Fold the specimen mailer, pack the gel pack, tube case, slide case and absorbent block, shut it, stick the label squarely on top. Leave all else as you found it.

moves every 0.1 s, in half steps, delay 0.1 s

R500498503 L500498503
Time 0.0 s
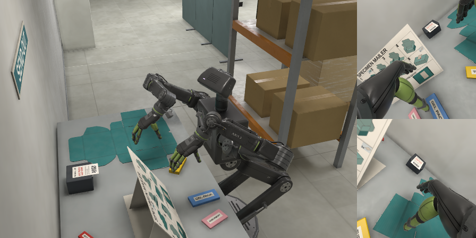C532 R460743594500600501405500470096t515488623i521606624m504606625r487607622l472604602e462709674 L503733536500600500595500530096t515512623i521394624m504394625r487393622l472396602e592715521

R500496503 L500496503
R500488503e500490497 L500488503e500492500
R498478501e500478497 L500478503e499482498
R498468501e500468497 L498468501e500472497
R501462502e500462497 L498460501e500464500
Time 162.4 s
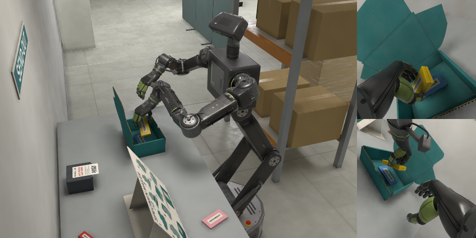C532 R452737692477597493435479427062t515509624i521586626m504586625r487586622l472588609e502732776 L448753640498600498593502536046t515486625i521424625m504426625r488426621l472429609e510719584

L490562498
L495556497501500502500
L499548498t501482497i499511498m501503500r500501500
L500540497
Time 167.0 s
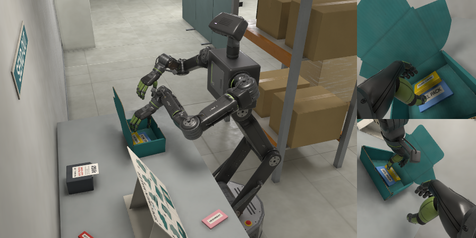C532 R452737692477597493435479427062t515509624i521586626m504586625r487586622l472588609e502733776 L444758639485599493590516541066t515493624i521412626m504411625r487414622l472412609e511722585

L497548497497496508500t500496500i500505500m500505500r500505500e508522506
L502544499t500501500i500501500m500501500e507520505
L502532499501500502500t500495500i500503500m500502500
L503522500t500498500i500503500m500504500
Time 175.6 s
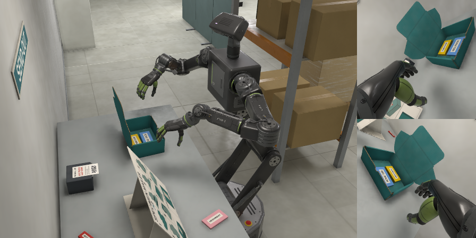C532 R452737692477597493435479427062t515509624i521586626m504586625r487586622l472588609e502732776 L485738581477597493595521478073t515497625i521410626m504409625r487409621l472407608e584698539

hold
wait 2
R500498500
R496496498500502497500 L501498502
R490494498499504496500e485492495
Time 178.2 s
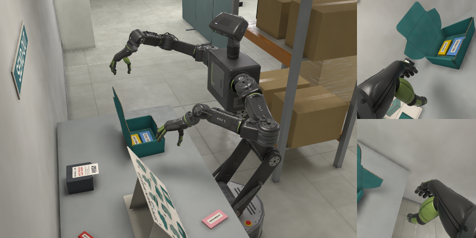C532 R416705707499600503400499494062t515509624i521586626m504586625r487586622l472588609e479687768 L485738582477597493595521478073t515497625i521410626m504409625r487409621l472407608e584698539

R486452539498524504500e507462502
R489458536497522503500e508468503
R492466531497518503500e507474502
R495472525497514503500e508478503
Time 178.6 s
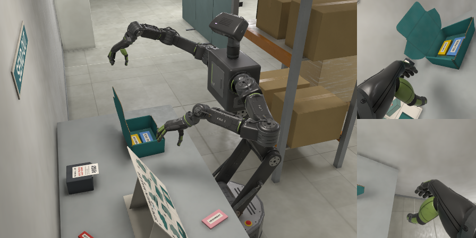C532 R412696715498600501401498512062t515509624i521586626m504586625r487586622l472588609e481678769 L485738582477597493595521478073t515497625i521410626m504409625r487409621l472407608e584698539

R499480517498510501500
R501488510
R500494503501502502500
R501498502
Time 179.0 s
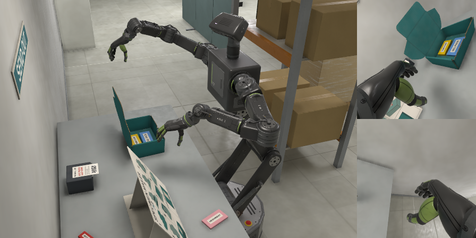C532 R412693718497600501402497518062t515509624i521586626m504586625r487586622l472588609e482675769 L485738582477597493595521478073t515497625i521410626m504409625r487409621l472407608e584698539

R503500500500500500500
hold
hold
B502501505
B507504513
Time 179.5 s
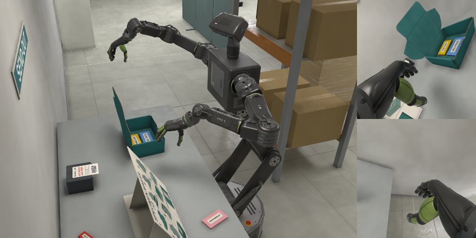C532 R412693718497600501402497518062t515509624i521586626m504586625r487586622l472588609e482675769 L485738582477597493595521478073t515497625i521410626m504409625r487409621l472407608e583698539

B512506523
B516509532
B521512542
B525514550
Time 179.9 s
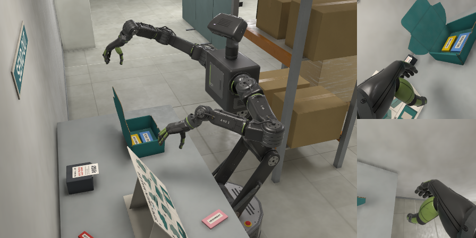C532 R406693705497600500401497512062t515509624i521586626m504586625r487586622l472588609e472675759 L487738573477597491597521484073t515497625i521410626m504409625r487409621l472407608e588699536

B528516556
B531518562
B534520569
B536522574
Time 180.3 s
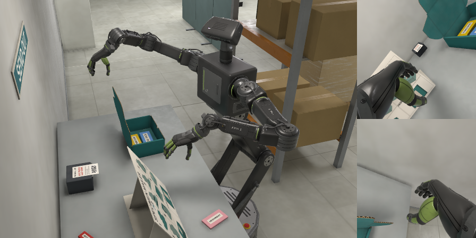C532 R393693666497600500400497495062t515509624i521586626m504586625r487586622l472588609e450675731 L496738550479597487598521501073t515497625i521410626m504409625r487409621l472407608e602699530

B537523577
B538524579
B539524581
B540524581
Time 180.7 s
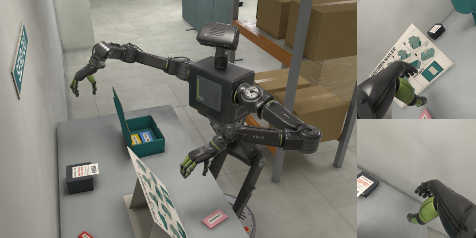C532 R388693611497600499404497472062t515509624i521586626m504586625r487586622l472588609e428675688 L514738521483597483595521523073t515497625i521410626m504409625r487409621l472407608e622698527

R504496502 B539524580
B538523578
B536522574
B534520570
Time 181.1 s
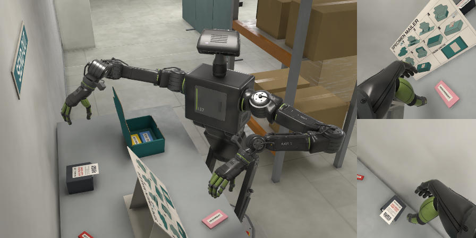C532 R396693553497600499414497450062t515509624i521586626m504586625r487586622l472588609e416675637 L540738497487597479587521545073t515497625i521410626m504409625r487409621l472407608e644698528

B531519564
B528517558
B525514550
B521512542
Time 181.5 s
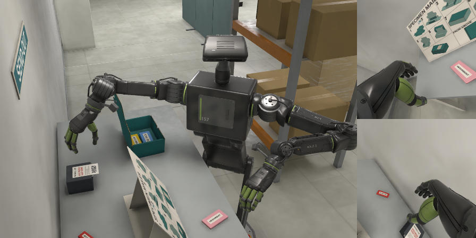C532 R413693508498600498425497434062t515509624i521586626m504586625r487586622l472588609e416675596 L566738482492597477576521562073t515497625i521410626m504409625r487409621l472407608e661698534

B517510534
B513507525
B508504516
hold
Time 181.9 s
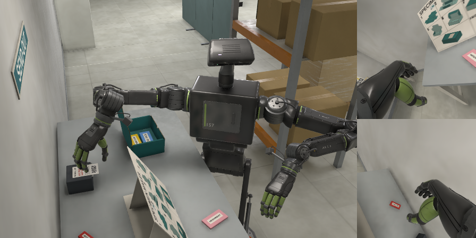C532 R426693486498600498433497426062t515509624i521586626m504586625r487586622l472588609e420675573 L581738476494597477569521569073t515497625i521410626m504409625r487409621l472407608e669698538

hold
hold
hold
hold
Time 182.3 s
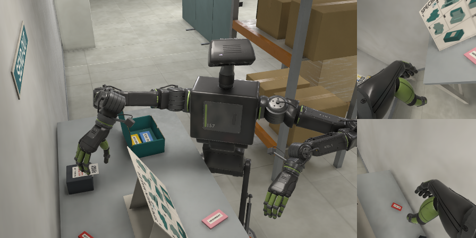C532 R427692484498600498434497425062t515509624i521586626m504586625r487586622l472588609e420675571 L582738476494597476568521570073t515497625i521410626m504409625r487409621l472407608e670698538

hold
hold
hold
hold
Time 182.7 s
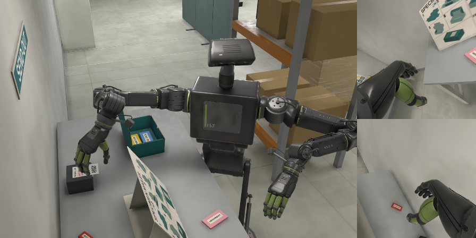C532 R427693484498600498434497425062t515509624i521586626m504586625r487586622l472588609e420675570 L582738475494597477568521570073t515497625i521410626m504409625r487409621l472407608e670698538

hold
R486542499
R472586495t500501500l501499500
R466604495t499500500i500499500m500499500
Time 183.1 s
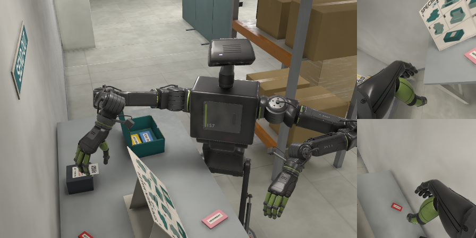C532 R426696484498600498434497425062t515509624i521586626m504586625r487586622l472588609e419677571 L582738476494597476568521570073t515497625i521410626m504409625r487409621l472407608e670698538

R468600496t500501500i500501500m500499500
R468598496i500499500
R469598495i500500499r500499500e493530514
R469600495i500499500e497526505
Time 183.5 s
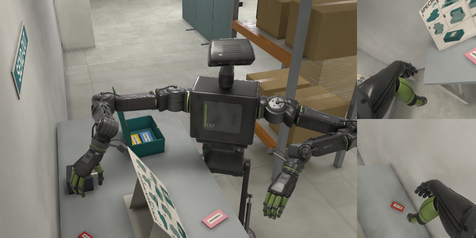C532 R419719482498600498434497425061t515509624i521586626m504585625r487586622l473587609e417686575 L582738476494597476568521570073t515497625i521410626m504409625r487409621l472407608e670698538

R469600495e497530505
R470600496i500499500e500532500
R468596496t500501500l500499500e502528493
R470592496m500499500
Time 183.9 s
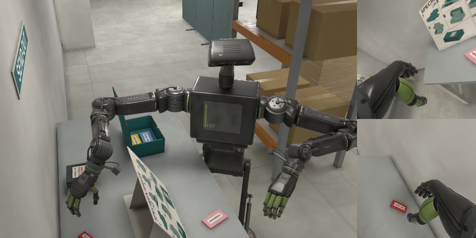C532 R412741480498600498433497425060t515509624i521585625m504585625r487585622l473587609e416692576 L582738476494597476568521570073t515497625i521410626m504409625r487409621l472407608e670699538

R476578497
R486546499
R496512501498502501500
hold
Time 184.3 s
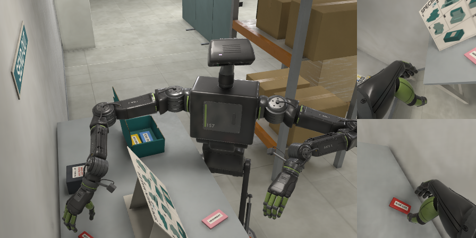C532 R406758479498600498433498425059t515510624i521584625m504584625r487585622l473586609e417698575 L582738476494597476568521570073t515497625i521410626m504409625r487409621l472407608e670698538

hold
hold
R501498502
R506510498500498500500
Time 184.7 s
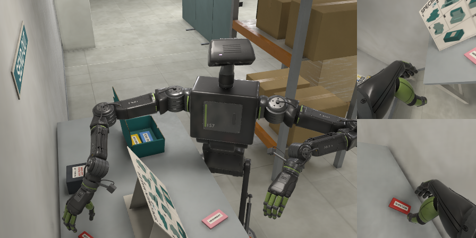C532 R406758479498600498433497426059t515510624i521584625m504584625r487585622l473586609e417698575 L582738476494597476568521570073t515497625i521410626m504409625r487409621l472407608e670698538

R515530493500492500500
R518546490500490500500
R516554491500492500500
R510552494500494500500
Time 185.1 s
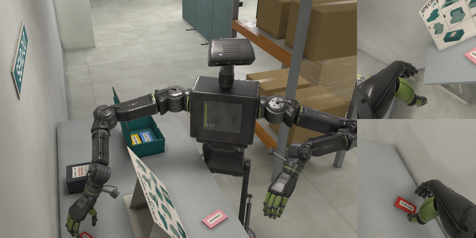C532 R409765477498600498437497423059t515510624i521584625m504584625r487585622l473586609e418700573 L582738476494597476568521570073t515497625i521410626m504409625r487409621l472407608e670698538

R506548498
R503540500
R503530503
R503518503e503504492
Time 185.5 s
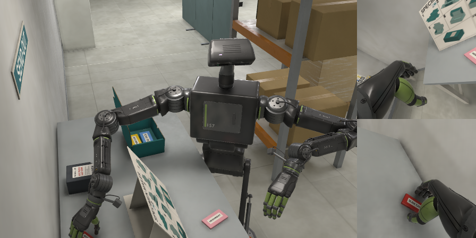C532 R410776476498600498438497421059t515510624i521584625m504584625r487585622l473586609e419705570 L582738476494597476568521570073t515497625i521410626m504409625r487409621l472407608e670698538

Re502500493
R500506503
Rt500499500
hold
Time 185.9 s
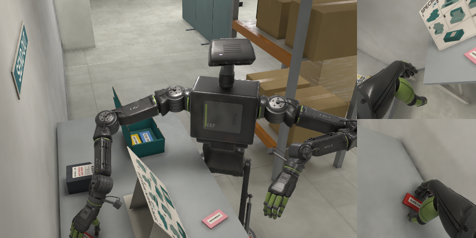C532 R410777476498600498438497422059t515510624i521584625m504584625r487585622l473586609e420705570 L582738476494597476568521570073t515497625i521410626m504409625r487409621l472407608e670698538

Rt501502500i500498500r500495500l500496500
Rt501508500i500496500m500498500
Rt501514499i500493500m500496499
Rt501518498i500492499m500495499
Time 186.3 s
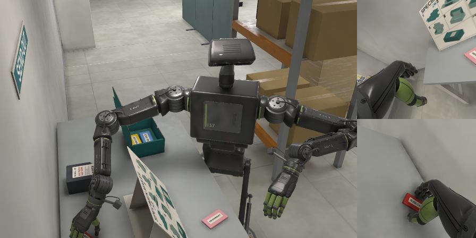C532 R410777476499600498438498422056t514510624i521581625m504583625r487581622l473582609e420705570 L582738476494597476568521570073t515497625i521410626m504409625r487409621l472407608e670698538

Rt501517498i500493499m500495499
Rt500495501i500502501m500499501
Rt500489502i500505501m500501501
Rt500486502
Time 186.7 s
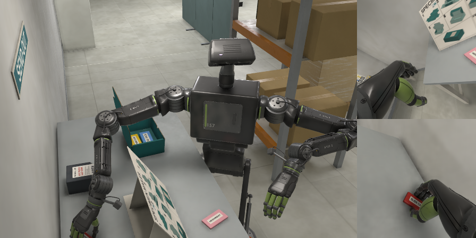C532 R410777476499600498438497421039t515523623i521577625m504579625r487580622l473582609e420705570 L582738476494597476568521570073t515497625i521410626m504409625r487409621l472407608e670698538

Rt500486501
Rt500501501i500495500m500495500r500495500l500495500
Rt500504500i500495500
Rt500504500i500495500m500495500r500495500
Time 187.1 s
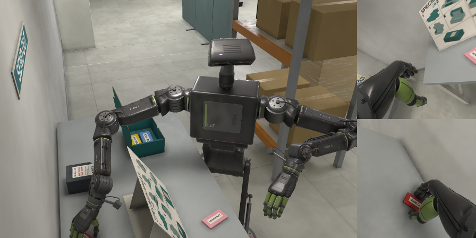C532 R410776476499600498438497422045t515517625i521577625m504577625r487578622l473579609e420705570 L582738476494597476568521570073t515497625i521410626m504409625r487409621l472407608e670698538

Rt500505500i500495500m500495500r500494500l500495500
Ri500495500m500495500r500494500
Rt500505500i500495500m500495500r500494500l500495500
Rt500506500i500495500m500495500r500494500l500495500
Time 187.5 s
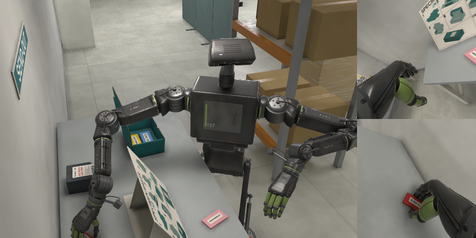C532 R411776476499600498438498421037t515518625i521571625m504571625r487570622l473574609e420705570 L582738476494597476568521570073t515497625i521410626m504409625r487409621l472407608e670698538

Rt500507500i500495500m500495500r500494500l500495500
Ri500495500m500495500r500494500l500495500
Rt500508499i500494500m500495500r500494500l500495500
Rt500504499i500499500m500495500r500499499l500495500
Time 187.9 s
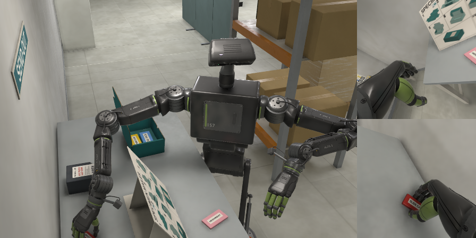C532 R411776476499600498438498421032t515519625i521566626m504565626r487564622l473568609e420705570 L582738476494597476568521570073t515497625i521410626m504409625r487409621l472407608e670698538

Rt501509498i500498499m500499499r500498499l500495500
Rt501517497i500495498m500499499r500498499
Rt502523495i500492497m500498498r500499500
Ri500492498r500498500
